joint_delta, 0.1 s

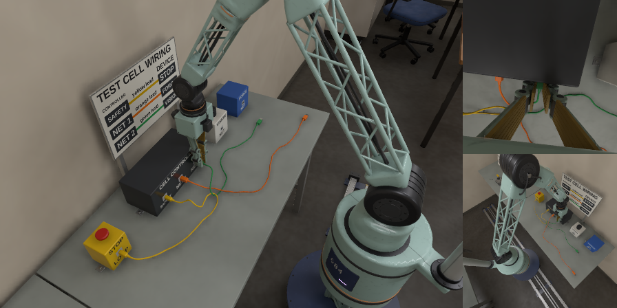R joints 61 31 117 0 32 -1, 349 -575 71, -1 1 -100, -86 -50 0, 15. Torso joints 5. Base. Camera 704 252 977, -36 -61 -70, -85 53 -2

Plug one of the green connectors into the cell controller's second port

R500503494502499496493 B500500500
